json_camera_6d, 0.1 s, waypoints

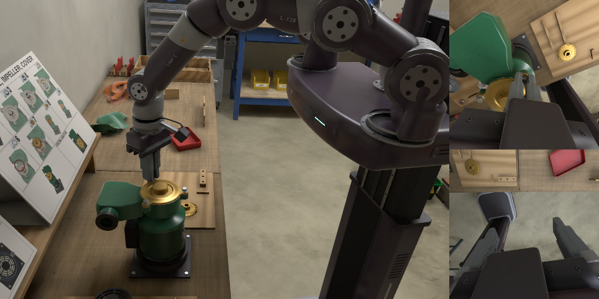R -1 -272 1143, -6 86 50, -23 -50 83, 94. L -177 58 902, -6 86 51, 58 -39 72, 9. Base. Camera 732, 6 -86 -50
{"right": {"position": [-0.001, -0.272, 1.143], "rotation": [-0.972, 0.064, -0.225, -0.226, -0.503, 0.834], "gripper": 0.094}, "left": {"position": [-0.177, 0.058, 0.902], "rotation": [-0.815, -0.332, 0.475, 0.576, -0.385, 0.721], "gripper": 0.009}, "base": [0.000, 0.000, 0.000]}

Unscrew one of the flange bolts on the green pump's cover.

{"right": {"position": [-0.001, -0.272, 1.143], "rotation": [-0.972, 0.063, -0.225, -0.226, -0.504, 0.834], "gripper": 0.094}, "left": {"position": [-0.178, 0.058, 0.903], "rotation": [-0.989, -0.117, 0.088, 0.135, -0.496, 0.857], "gripper": 0.000}, "base": [0.000, -0.001, 0.000]}
